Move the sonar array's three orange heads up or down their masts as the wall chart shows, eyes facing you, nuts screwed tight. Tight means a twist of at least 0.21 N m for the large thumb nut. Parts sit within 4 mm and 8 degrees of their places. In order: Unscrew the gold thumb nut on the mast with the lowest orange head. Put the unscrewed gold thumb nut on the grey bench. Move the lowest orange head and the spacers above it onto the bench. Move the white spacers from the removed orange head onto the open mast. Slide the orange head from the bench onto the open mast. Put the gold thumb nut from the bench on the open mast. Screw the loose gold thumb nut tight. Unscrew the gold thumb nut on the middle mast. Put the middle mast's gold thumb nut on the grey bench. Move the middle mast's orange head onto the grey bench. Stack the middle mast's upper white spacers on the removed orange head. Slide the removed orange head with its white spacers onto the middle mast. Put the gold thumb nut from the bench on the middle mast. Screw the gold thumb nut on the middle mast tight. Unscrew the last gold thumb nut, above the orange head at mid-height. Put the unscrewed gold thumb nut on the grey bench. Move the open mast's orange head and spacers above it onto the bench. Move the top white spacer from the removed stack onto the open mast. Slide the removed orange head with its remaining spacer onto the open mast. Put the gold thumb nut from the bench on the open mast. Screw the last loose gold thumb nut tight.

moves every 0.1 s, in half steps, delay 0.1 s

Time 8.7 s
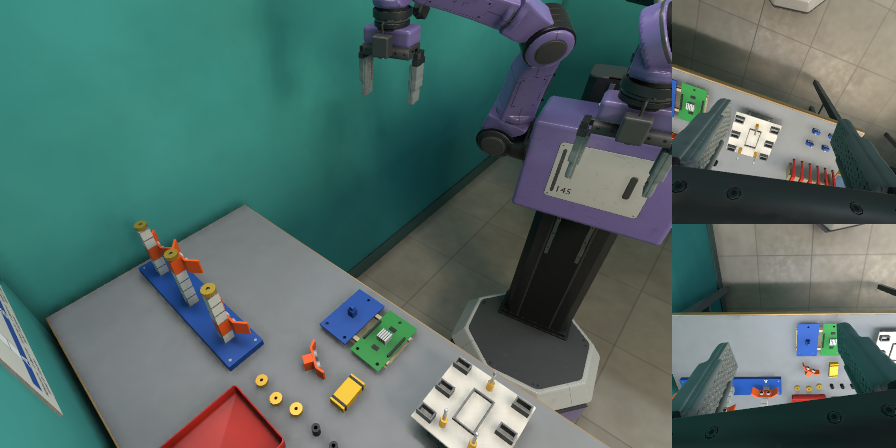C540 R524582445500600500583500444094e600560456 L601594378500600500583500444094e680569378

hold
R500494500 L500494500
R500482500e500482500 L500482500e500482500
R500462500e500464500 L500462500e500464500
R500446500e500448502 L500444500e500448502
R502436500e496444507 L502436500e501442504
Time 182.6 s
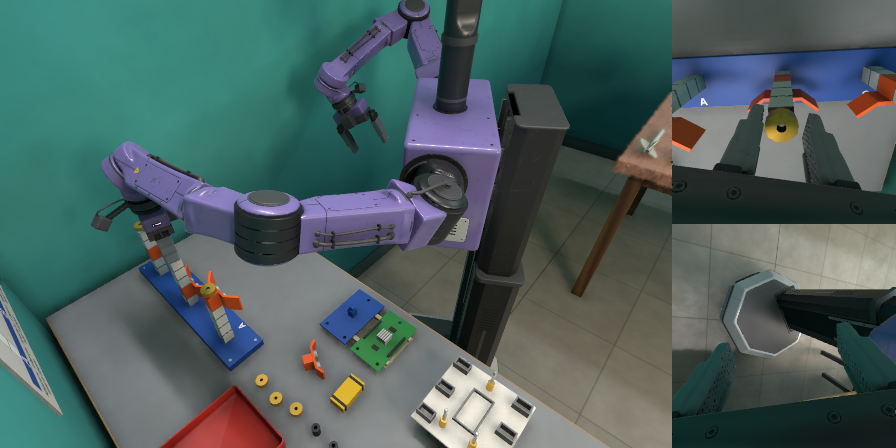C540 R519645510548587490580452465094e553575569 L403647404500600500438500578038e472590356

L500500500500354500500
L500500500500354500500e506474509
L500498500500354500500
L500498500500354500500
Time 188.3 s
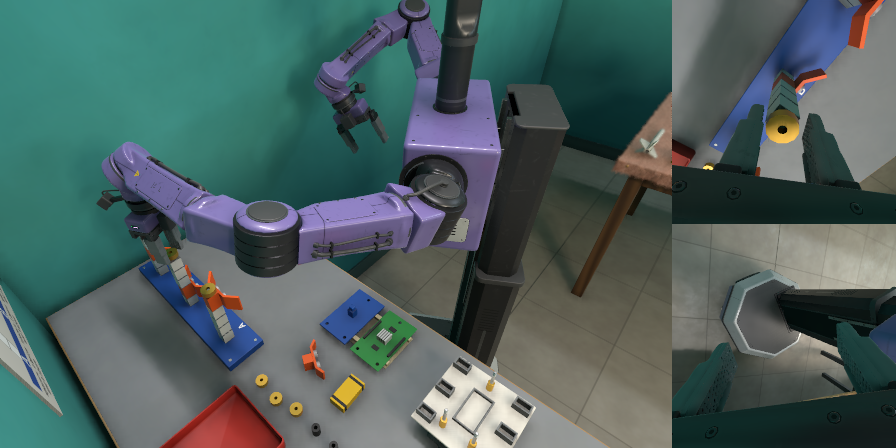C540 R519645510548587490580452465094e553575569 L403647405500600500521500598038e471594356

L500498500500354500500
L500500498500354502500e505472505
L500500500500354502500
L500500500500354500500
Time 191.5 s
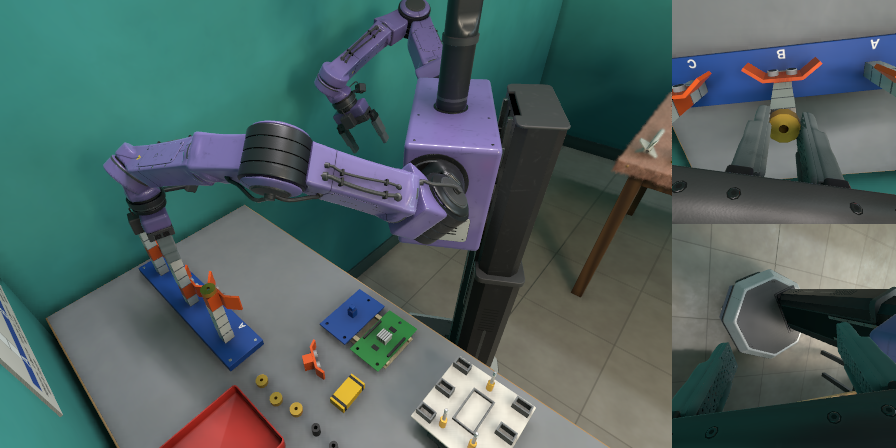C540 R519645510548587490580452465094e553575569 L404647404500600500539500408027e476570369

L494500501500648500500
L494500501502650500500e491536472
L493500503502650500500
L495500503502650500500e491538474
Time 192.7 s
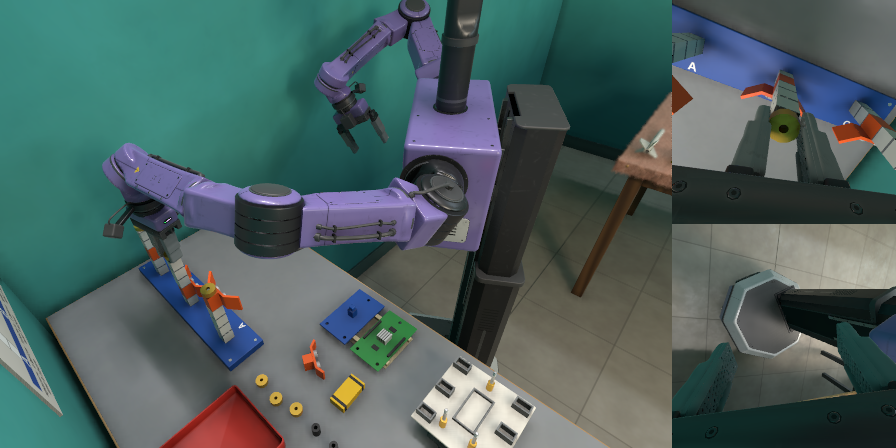C540 R519645509548587490580452465094e553575569 L403647404500600500423500563027e473587357

L499500504500650500500e496532491
L499500504500648500500
L499500504500648500500
L500500502500640500500
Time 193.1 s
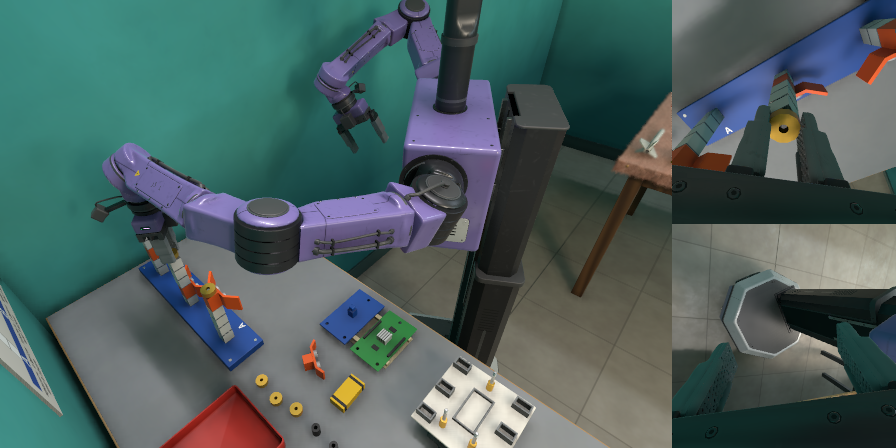C540 R519645509548587490580452465094e553575569 L403647404500600500500500600027e472592355

L500500502500600500500e496522497
L500500502500554500500
hold
hold
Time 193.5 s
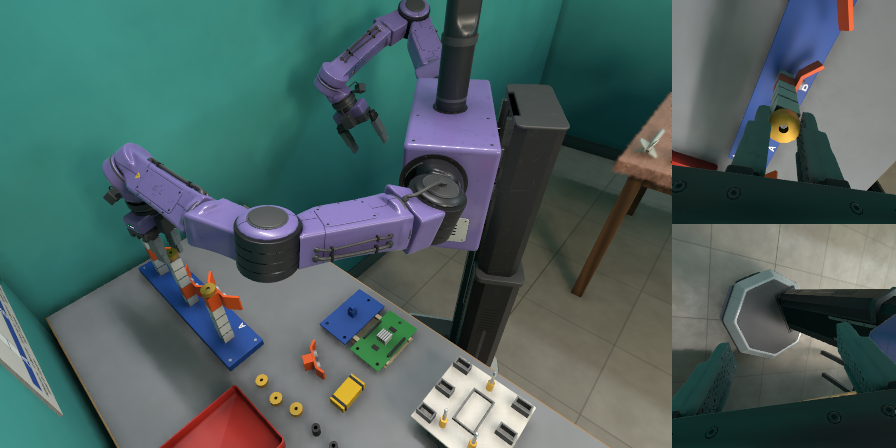C540 R519645510548587490580452465094e553575569 L403647404500600500552500585027e471596355

hold
L500498502500452500511
L500498502500402500500
L500498500500364500500e501476506
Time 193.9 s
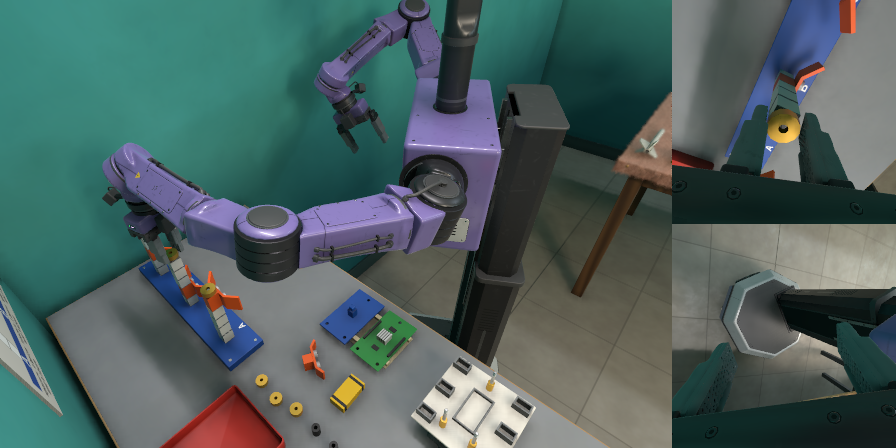C540 R519645510548587490580452465094e553575569 L403647405500600500541500591038e471596355

L500500498500354500500
L500500498500354500500
L498500500500354500500
L500498500500354500500e505474507
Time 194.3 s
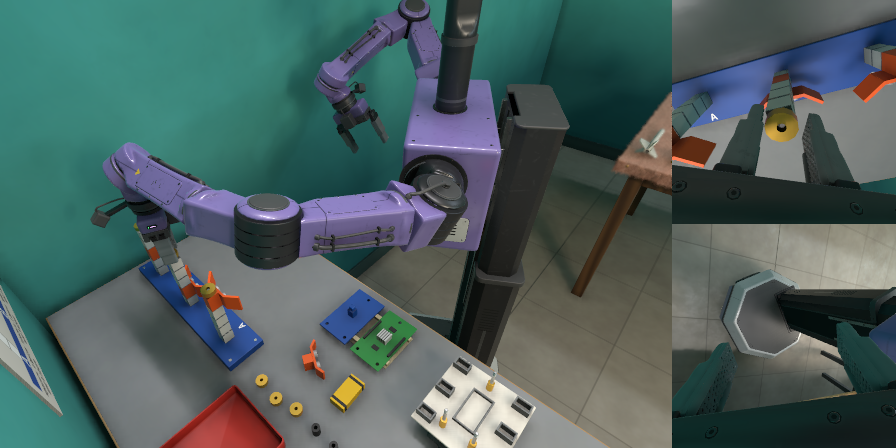C540 R519645510548587490580452465094e553575569 L403647404500600500456500590038e472591356

L500498500500354500500
L500500498500354500500
L500500500500354500500
L500500500500354500500e506472513
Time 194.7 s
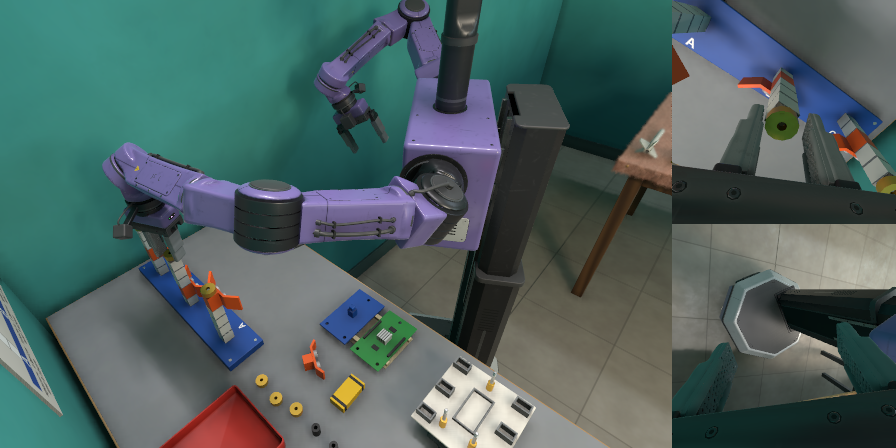C540 R519645510548587490580452465094e553575569 L403647404500600500403500523038e473586358

L500498500500354500500
L500498500500354500500
L500498500500354500500e507470518
L500498500500354500500
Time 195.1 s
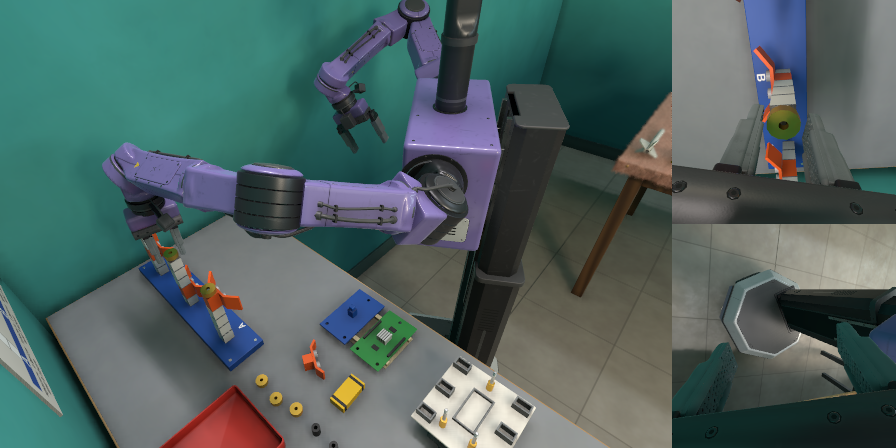C540 R519645510548587490580452465094e553575569 L403647404500600500421500439038e474580360

L500500500500354500500
L500500500500354500500e510468524
L500500500500354500500
L500498500500354500500
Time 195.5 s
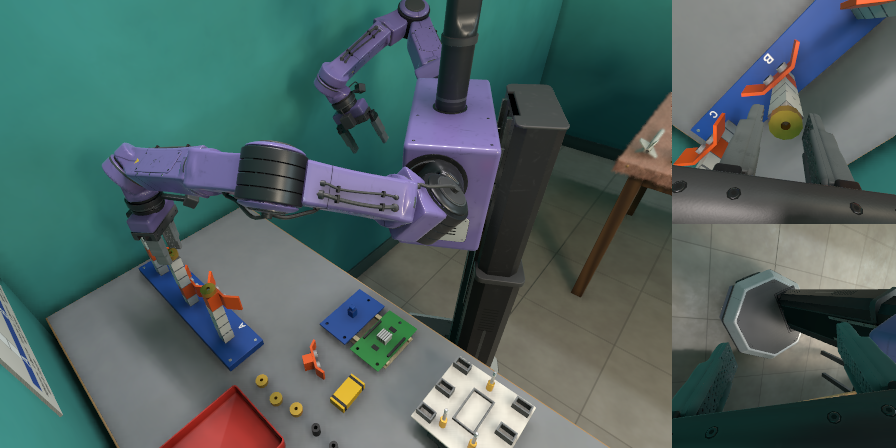C540 R519645510548587490580452465094e553575569 L403647405500600500497500400038e475575365

L500498500500354500500e510470531
L500500500500354500500
L500500500500354500500
L500500498500354500500e511472539
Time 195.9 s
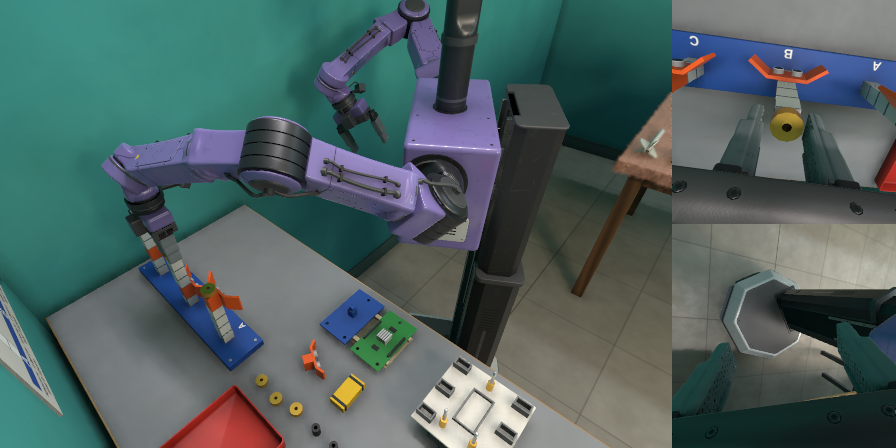C540 R519645510548587490580452465094e553575569 L403647405500600500575500434038e476570370

L500498500500354502500
L502500500500354502500e511478539
L500498500500370500462
L500500498500452500500
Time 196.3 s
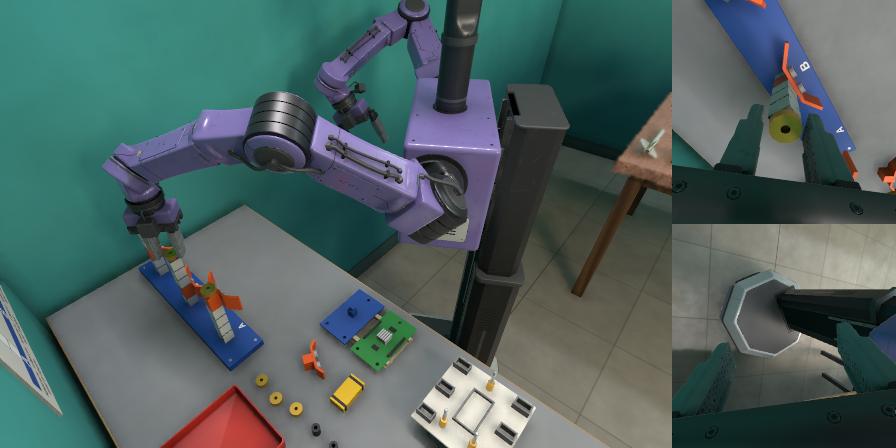C540 R519645510548587490580452465094e553575569 L403647405500600500599500517038e478565378

L500500498500548500500
L498500500500618500500e493516462
L498500498500642500500
L496500499500648500500
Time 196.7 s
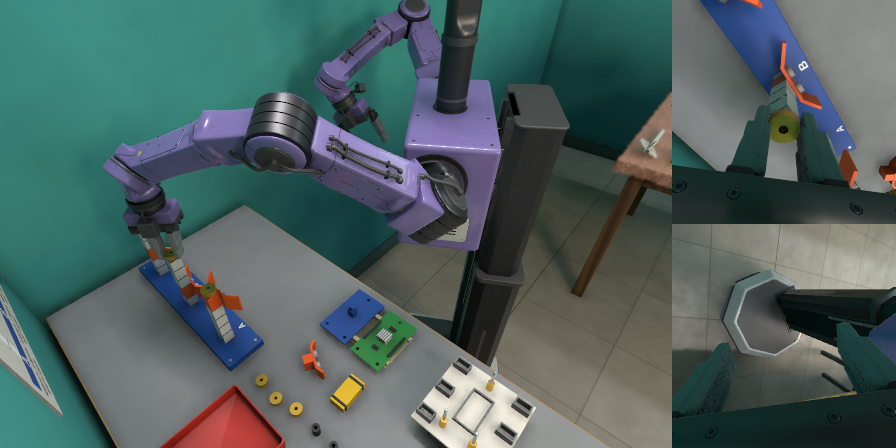C540 R519645510548587490580452465094e553575569 L404647405500600500600500493027e478565377

L496500499500648500500e490528455
L496500499500648500500
L494500499500648500500
L494500499500650500500e491536464
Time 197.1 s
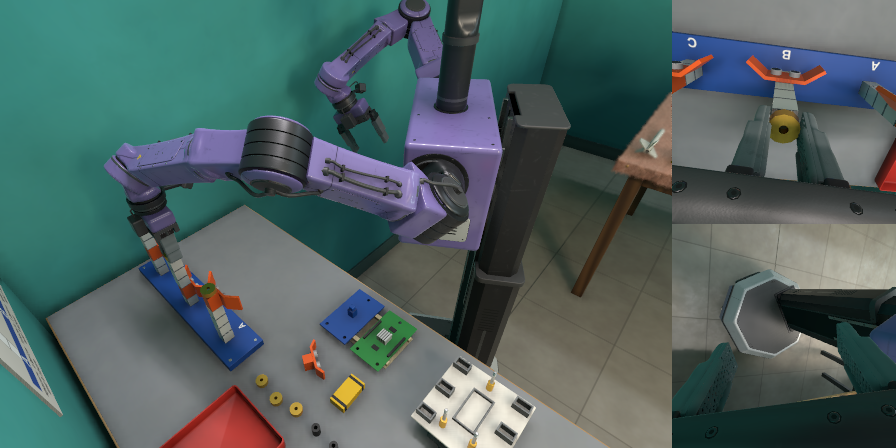C540 R519645510548587490580452465094e553575569 L404647404500600500558500419027e476569370

L494500501502650500500
L494500501502648500500
L494500501502648500500e491534474
L493500503502648500500
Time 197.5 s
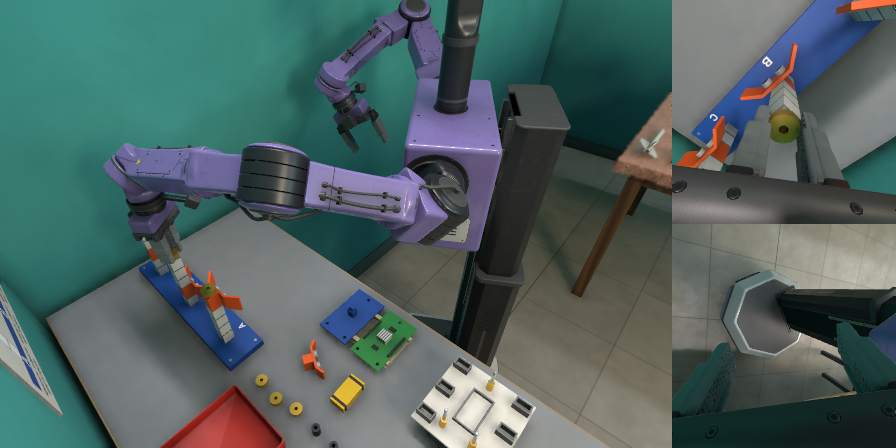C540 R519645509548587490580452465094e553575569 L404647404500600500474500404027e475575364

L493500503502648500500e490538476
L493500505502648500500
L495500505502648500500
L495500505502648500500e493534484
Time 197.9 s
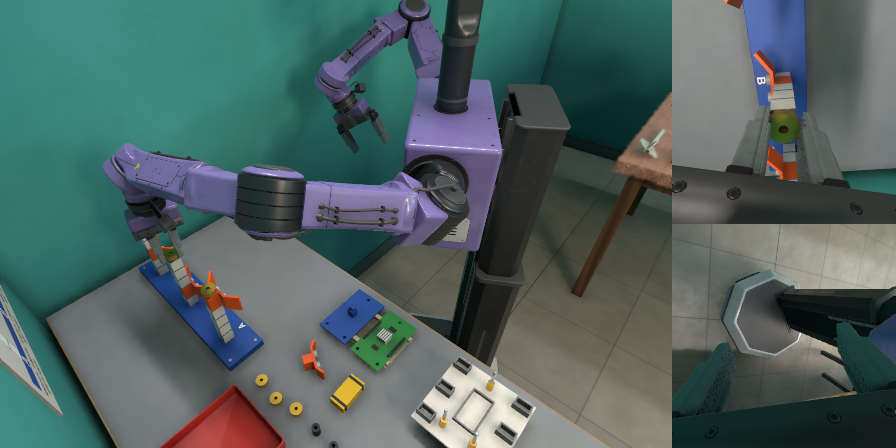C540 R519645509548587490580452465094e553575569 L404647404500600499409500459027e474581360

L495500505502648500500
L497500506502650500500
L497500506502650500500e494534487
L499500506502648498500
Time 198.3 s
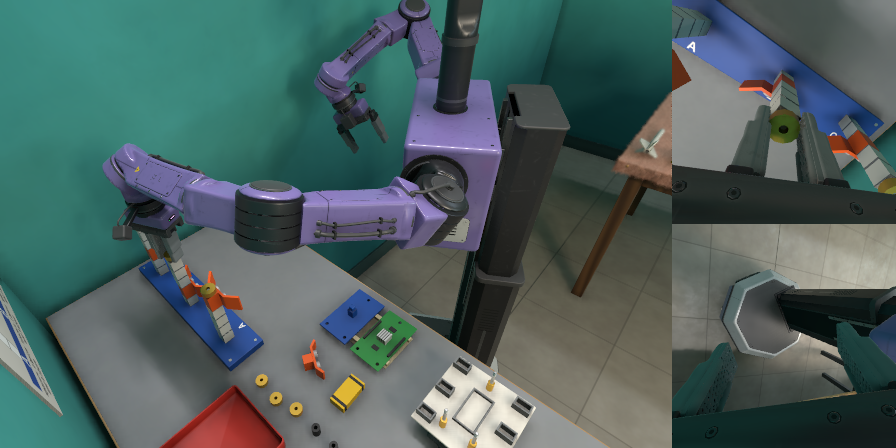C540 R519645509548587490580452465094e553575569 L403647404500600499411500545027e473586358

L499500506500648498500
L499500506500648500500e493532495
L499500504500648500500
L499500504500648500500
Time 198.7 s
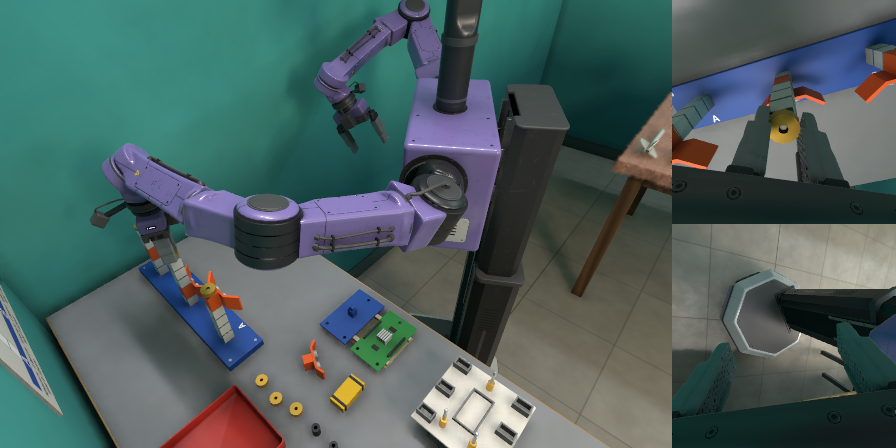C540 R519645509548587490580452465094e553575569 L403647404500600500478500598027e472591356

L500500502500640500500e497528495
L500500502500600500500
L500500502500552500500
hold
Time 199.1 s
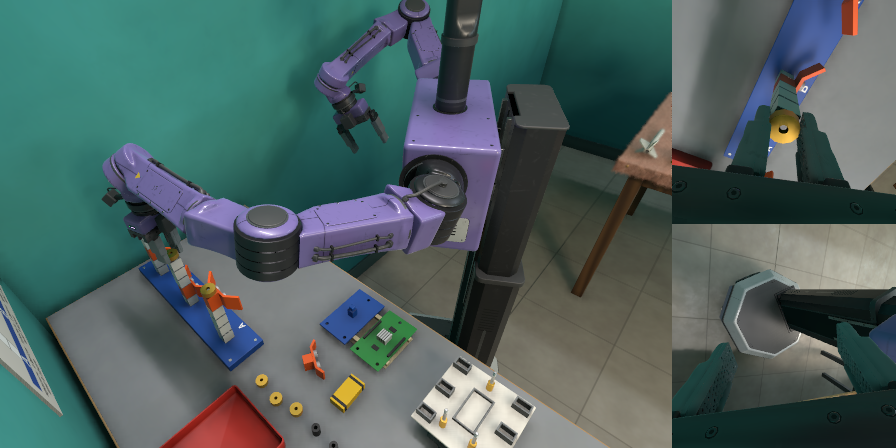C540 R519645510548587490580452465094e553575569 L403647404500600500550500587027e471596355

hold
hold
L500500500500452500511
L500500500500402500500
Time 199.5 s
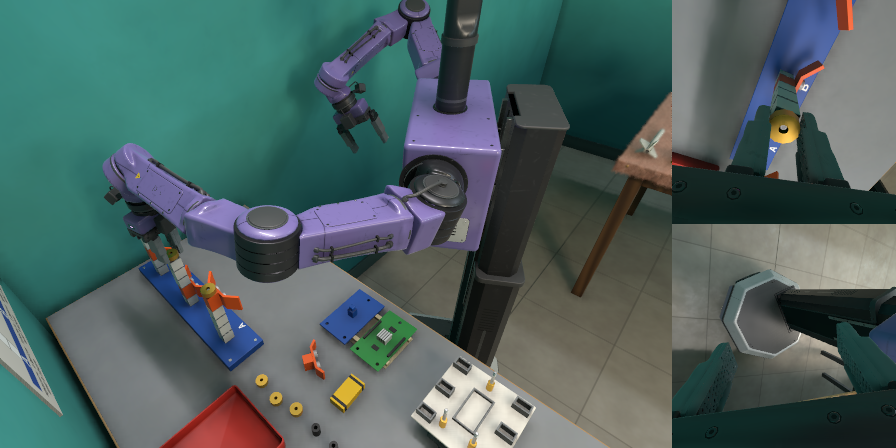C540 R519645510548587490580452465094e553575569 L403647404500600500552500585027e471596355

L500498500500364500500e504478503
L500498500500356500500
L500498500500354500500
L500500500500354500500
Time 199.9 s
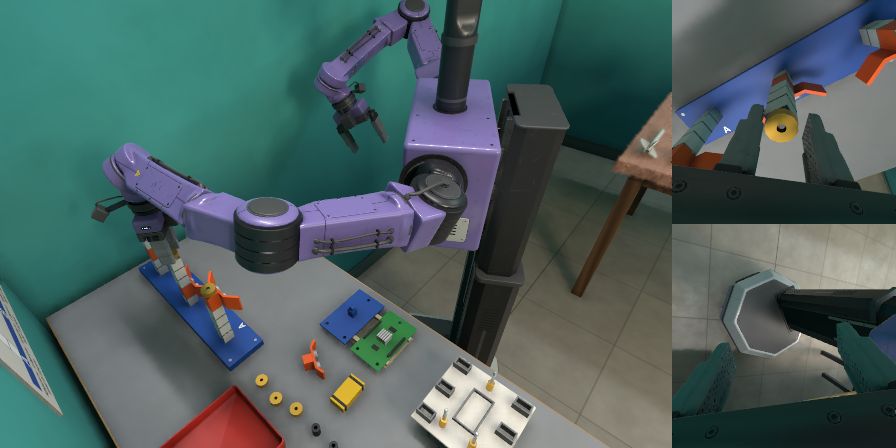C540 R519645510548587490580452465094e553575569 L403647404500600500477500597038e471593356

L500500500500354500500e505474507
L500500500500354500500
L500500498500354500500
L500498500500354500500e506470511
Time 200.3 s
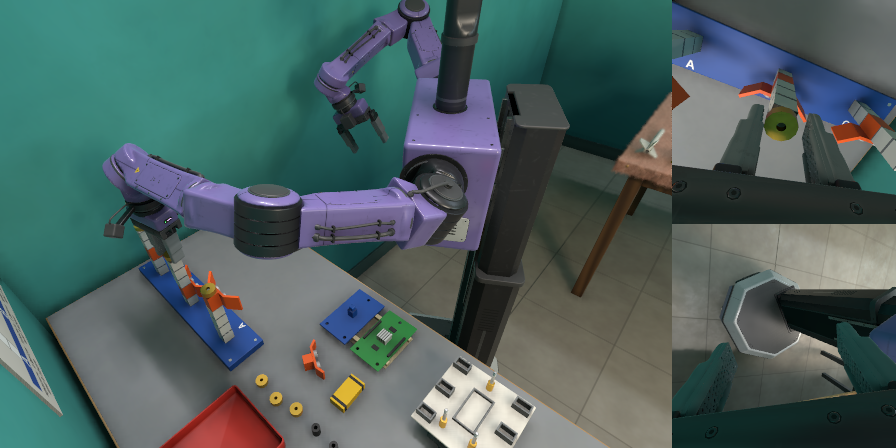C540 R519645510548587490580452465094e553575569 L403647405500600500410500544038e472588357

L500498500500354500500
L502498500500354500500
L500500498500354500500e507470516
L500500500500354500500
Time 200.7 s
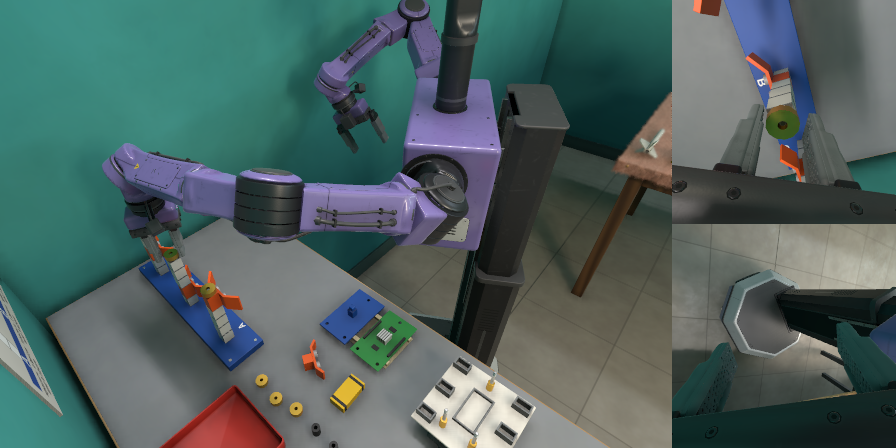C540 R519645510548587490580452465094e553575569 L403647404500600500409500458038e473582360

L500500500500354500500
L500498500500354500500e508470522
L500498500500354500500
L500500500500354500500
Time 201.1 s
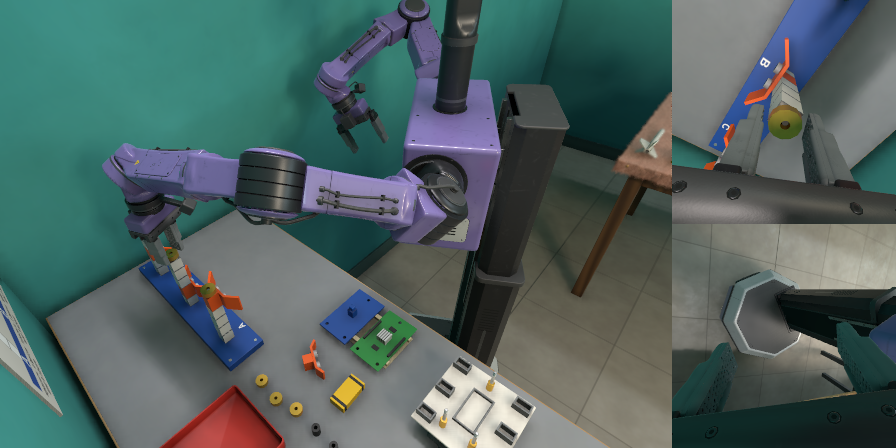C540 R519645510548587490580452465094e553575569 L403647404500600500475500403038e474576363

L500498500500354500500e509468528
L500500500500354500500
L502500500500354500500
L500500500500354500500e510472534
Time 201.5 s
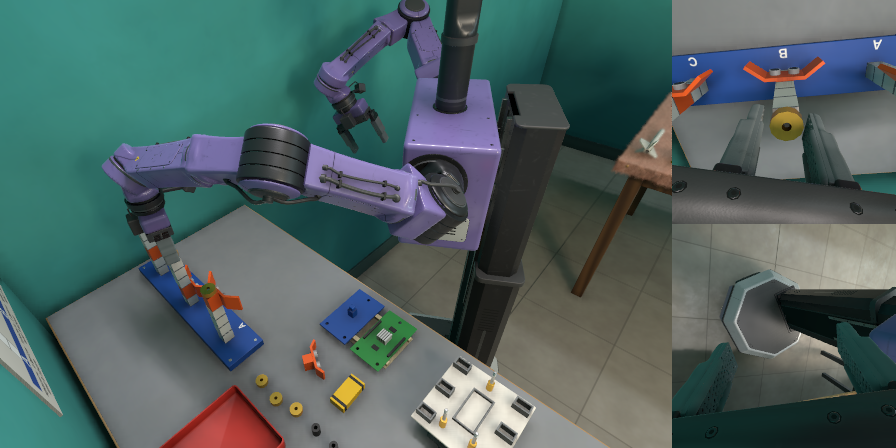C540 R519645510548587490580452465094e553575569 L403647404500600500559500419038e476571368

L500498500500354500500
L500498500500354502500
L500500500500354500500e510478543
L500500500500370500462
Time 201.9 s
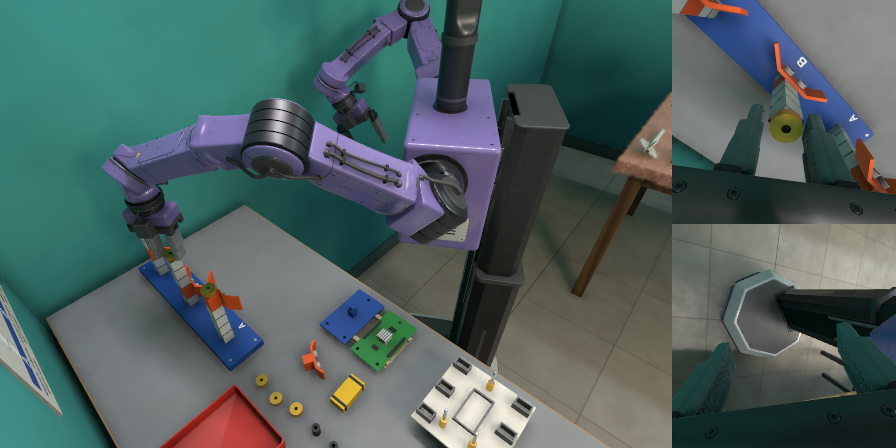C540 R519645510548587490580452465094e553575569 L403647404500600500600500495038e477566375

L500500500500452500500
L498500500500546502500
L498500500500616502500e493516460
L498500500500642502500
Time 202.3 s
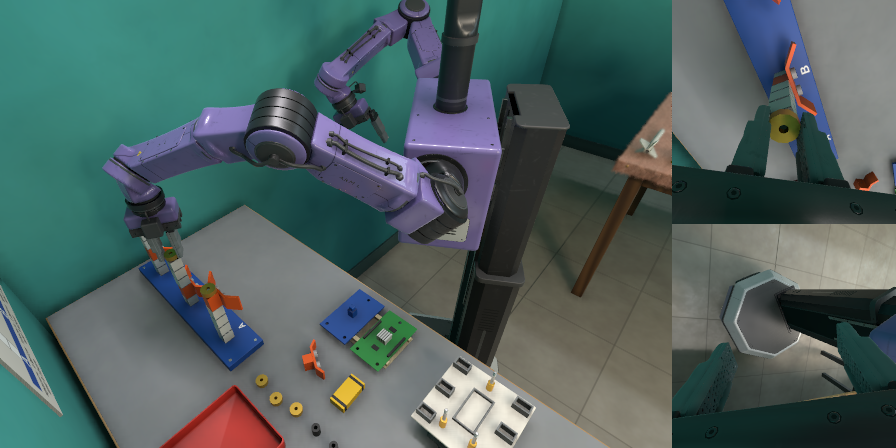C540 R519645510548587490580452465094e553575569 L403647405500600500599500515027e478565379

L496500499500648500500
L496500499502648500500e490530455
L496500499502648500500
L496500499502648500500
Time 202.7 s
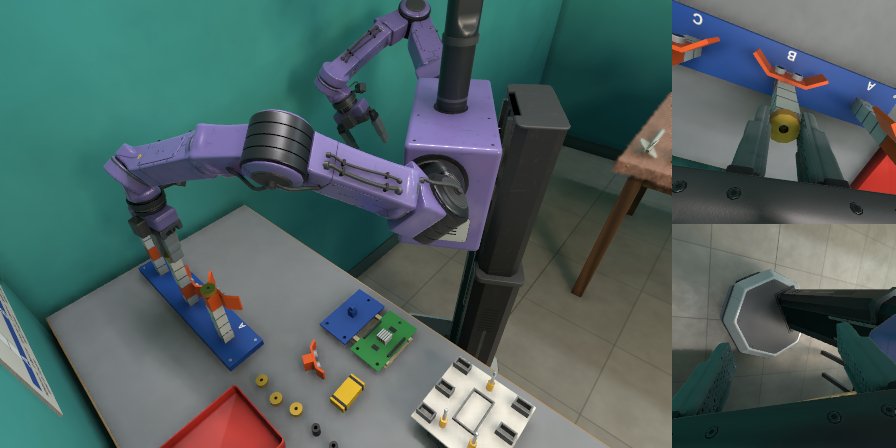C540 R519645510548587490580452465094e553575569 L404647404500600499576499435027e477568372

L494500501502648500500e491534462
L494500501502648500500
L494500501502648500500
L494500501502648500500e491536472
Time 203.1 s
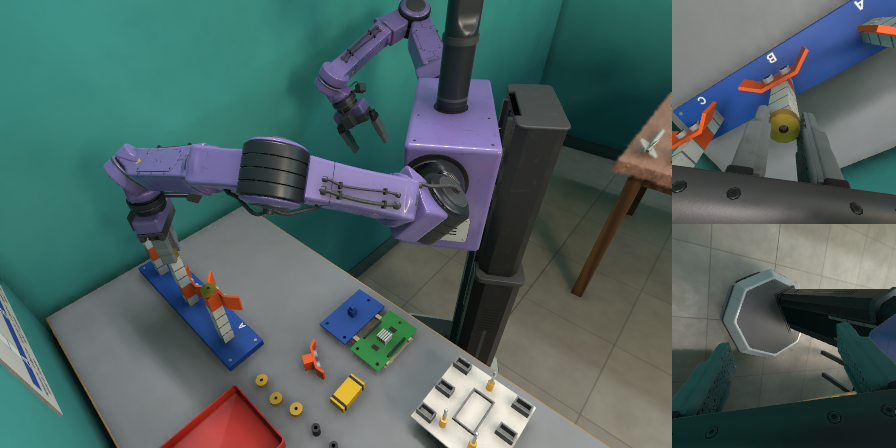C540 R519645509548587490580452465094e553575569 L404647404500600500498500400027e475574365

L493500503502648500500
L493500503502644500500
L495500503502626500500e494532480
L495500503502606500500
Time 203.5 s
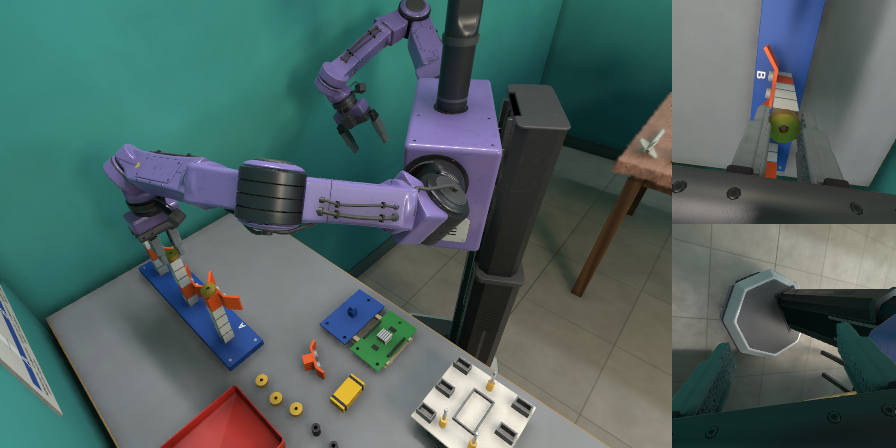C540 R519645509548587490580452465094e553575569 L404647404500600499423500437027e474579361

L495500505502590500500
L495498505502586500500
L495498505502584500500
L497498506502582500500
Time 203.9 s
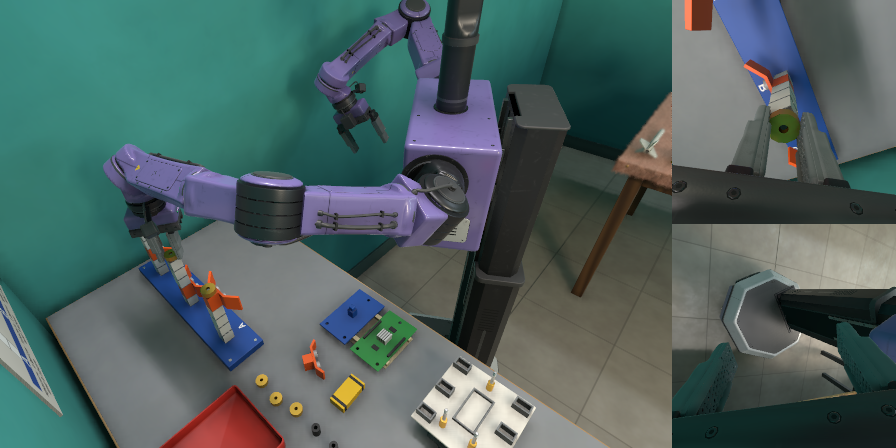C540 R519645509548587490580452465094e553575569 L404648404500600499401500486027e473583359

L498500502500492500500
hold
hold
hold
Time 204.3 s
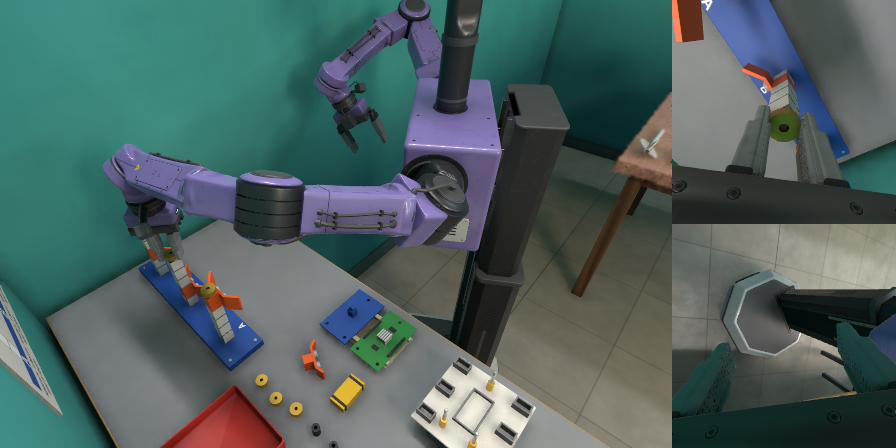C540 R519645510548587490580452465094e553575569 L404648404500600499401500490027e473583359

hold
L498500502500498500519
hold
hold
